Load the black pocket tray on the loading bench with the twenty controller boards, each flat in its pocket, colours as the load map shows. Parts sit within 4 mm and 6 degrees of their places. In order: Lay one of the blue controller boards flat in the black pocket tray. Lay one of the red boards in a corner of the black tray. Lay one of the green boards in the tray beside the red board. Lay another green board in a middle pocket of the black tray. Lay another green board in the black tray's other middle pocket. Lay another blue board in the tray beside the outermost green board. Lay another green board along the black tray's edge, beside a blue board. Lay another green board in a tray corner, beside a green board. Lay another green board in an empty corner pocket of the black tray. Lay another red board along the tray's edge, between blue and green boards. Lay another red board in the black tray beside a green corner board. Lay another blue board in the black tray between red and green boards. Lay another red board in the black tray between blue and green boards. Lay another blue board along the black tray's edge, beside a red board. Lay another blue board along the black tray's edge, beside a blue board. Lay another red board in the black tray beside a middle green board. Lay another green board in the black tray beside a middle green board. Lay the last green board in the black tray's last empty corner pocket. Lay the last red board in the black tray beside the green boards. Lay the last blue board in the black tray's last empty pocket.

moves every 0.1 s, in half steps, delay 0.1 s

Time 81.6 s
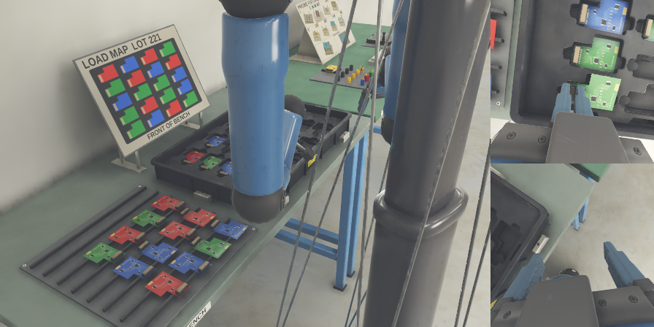C530 R603651590492590543598500519094e590616488 L508663513471593521555499583010e505616424

hold
L502508499
L502516499
L501516497
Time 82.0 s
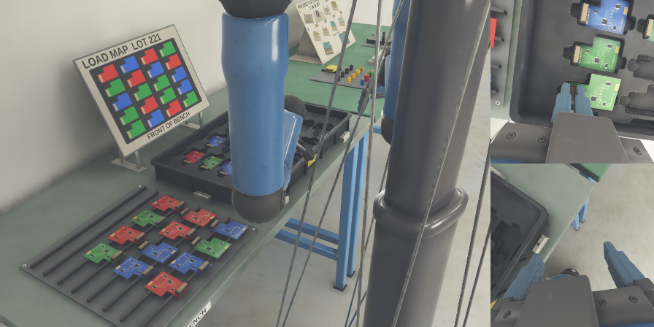C530 R603652590492590543598500519094e590616488 L509664513470593521555499584010e505616424

L501510497
L503506497
L504506498499500498500
L500510500493500490500
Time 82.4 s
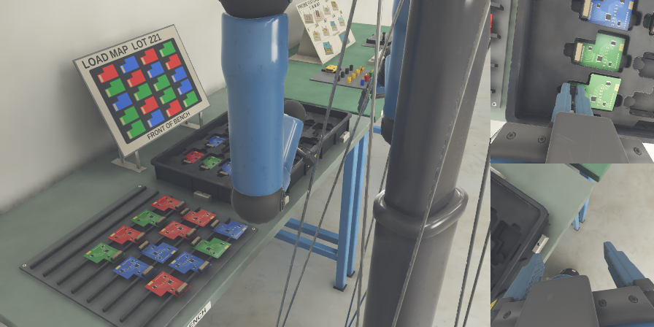C530 R603651590492590543598500519094e590616488 L509667513470593521555499584010e505616424

L498514501486502484510
L498510501489502490507
L500502500496500495500
hold
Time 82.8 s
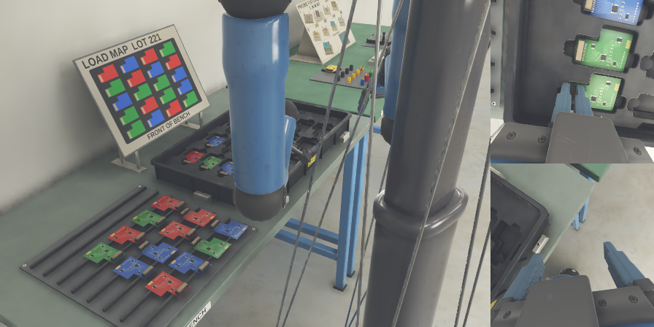C530 R603652590492590543598500519094e590616488 L509669513478596514555500584010e506616426

hold
hold
hold
hold
